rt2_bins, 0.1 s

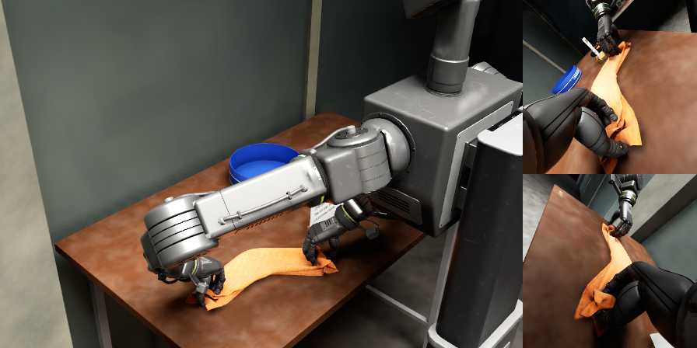R 274 31 16, 6 8 -100, 59 80 10, 24, tips 11 12 104, 18 48 106, 4 49 106, -11 46 102, -24 49 92. L 364 284 15, 2 -10 -99, -15 98 -10, 34, tips 12 -3 104, 18 -49 106, 3 -51 105, -11 -48 102, -23 -53 92. Base. Camera -434 938 952, 60 -60 -52, -70 -71 1

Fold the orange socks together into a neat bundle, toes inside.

0 129 129 128 128 128 128 220 129 130 128 128 126 128 128 127 128 128 128 128 128 127 128 128 127 128 128 128 128 171 128 128 128 128 129 129 128 129 129 128 130 128 128 129 128 128 128 128
